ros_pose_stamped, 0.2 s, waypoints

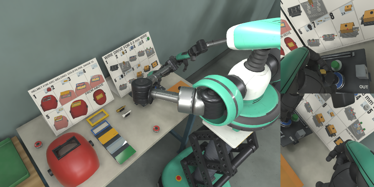R 456 -100 152, 0 1 -100, 89 45 0, 32, tips 15 14 124, 15 79 125, 6 44 74, -10 40 66, -21 39 59. L 482 99 106, 0 -1 -100, -84 -55 1, 20, tips 15 -22 124, 15 -71 125, 6 -44 74, -10 -40 66, -22 -39 60. Base. Camera -216 739 1032, 54 -41 -73, -61 -79 0
right_pose: {position: {x: 0.4560, y: -0.1004, z: 0.1519}, orientation: {x: -0.524, y: -0.852, z: -0.002, w: 0.001}}
right_gripper: {position: 0.0323}
right_thumb: {thumb_x: 0.0155, thumb_y: 0.0142, thumb_z: 0.1244}
right_index: {index_x: 0.0152, index_y: 0.0793, index_z: 0.1253}
right_middle: {middle_x: 0.0065, middle_y: 0.0436, middle_z: 0.0739}
right_ring: {ring_x: -0.0099, ring_y: 0.0400, ring_z: 0.0662}
right_little: {little_x: -0.0213, little_y: 0.0385, little_z: 0.0592}
left_pose: {position: {x: 0.4824, y: 0.0987, z: 0.1058}, orientation: {x: 0.880, y: -0.475, z: 0.002, w: 0.004}}
left_gripper: {position: 0.0201}
left_thumb: {thumb_x: 0.0147, thumb_y: -0.0223, thumb_z: 0.1242}
left_index: {index_x: 0.0150, index_y: -0.0712, index_z: 0.1252}
left_middle: {middle_x: 0.0063, middle_y: -0.0437, middle_z: 0.0738}
left_ring: {ring_x: -0.0100, ring_y: -0.0400, ring_z: 0.0659}
left_little: {little_x: -0.0217, little_y: -0.0387, little_z: 0.0597}
base: {forward: 0.0000, left: 0.0000, turn_left: 0.000}

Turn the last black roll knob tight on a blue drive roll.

right_pose: {position: {x: 0.4557, y: -0.1001, z: 0.1514}, orientation: {x: -0.525, y: -0.851, z: -0.005, w: 0.005}}
right_gripper: {position: 0.0334}
right_thumb: {thumb_x: 0.0153, thumb_y: 0.0136, thumb_z: 0.1242}
right_index: {index_x: 0.0152, index_y: 0.0794, index_z: 0.1253}
right_middle: {middle_x: 0.0062, middle_y: 0.0428, middle_z: 0.0732}
right_ring: {ring_x: -0.0099, ring_y: 0.0400, ring_z: 0.0663}
right_little: {little_x: -0.0206, little_y: 0.0387, little_z: 0.0586}
left_pose: {position: {x: 0.4803, y: 0.0982, z: 0.1056}, orientation: {x: 0.977, y: -0.214, z: -0.004, w: -0.001}}
left_gripper: {position: 0.0209}
left_thumb: {thumb_x: 0.0146, thumb_y: -0.0224, thumb_z: 0.1243}
left_index: {index_x: 0.0155, index_y: -0.0721, index_z: 0.1256}
left_middle: {middle_x: 0.0062, middle_y: -0.0438, middle_z: 0.0741}
left_ring: {ring_x: -0.0100, ring_y: -0.0399, ring_z: 0.0658}
left_little: {little_x: -0.0215, little_y: -0.0386, little_z: 0.0597}
base: {forward: 0.0001, left: -0.0004, turn_left: 0.000}
